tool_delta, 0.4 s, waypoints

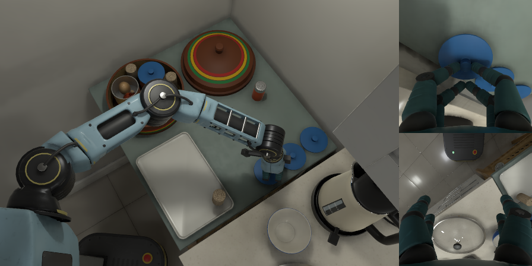R -40 800 -73, 0 100 0, 8 0 100, 112, tips 19 -66 131, 19 66 131, -19 66 131, -19 -66 131. L 237 1008 289, 25 97 -7, 26 0 97, 15, tips 18 16 131, 19 -16 131, -19 -7 129, -19 7 129. Base. Camera 1898, 0 93 38, 100 0 0

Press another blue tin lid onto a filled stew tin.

R501500500500500500500 L542513406500500501485t500490496i500515494m500507496r500494496 B500500500
